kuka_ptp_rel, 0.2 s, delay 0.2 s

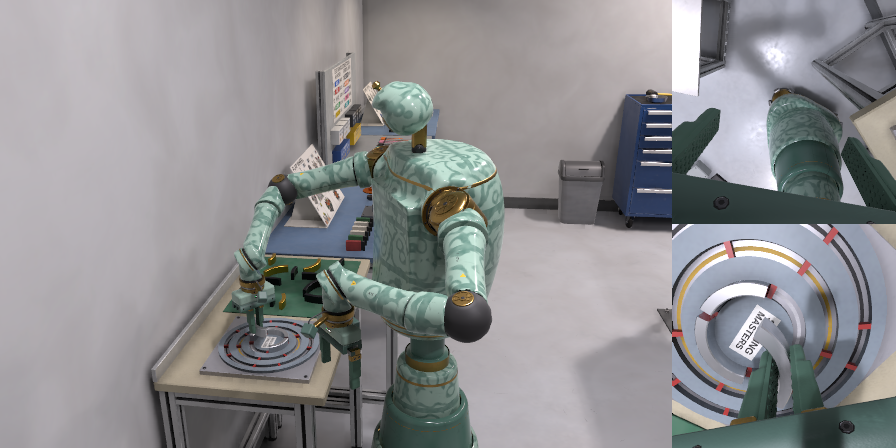R joints 81 24 -106 86 103 -81 -25, 468 -114 927, 0 0 -100, 92 39 0, 13. L joints 56 69 -65 129 108 -109 108, 337 297 1023, 0 0 -100, 27 -96 0, 110. Torso joints 436. Base. Camera 634 1437 1804, -24 -91 -35, -96 26 -3

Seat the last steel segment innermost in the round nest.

R: PTP_REL {A1 -1.87, A2 -1.53, A3 -0.07, A4 -2.84, A5 -1.47, A6 1.09, A7 -1.81}
R: GRIP(0.0)
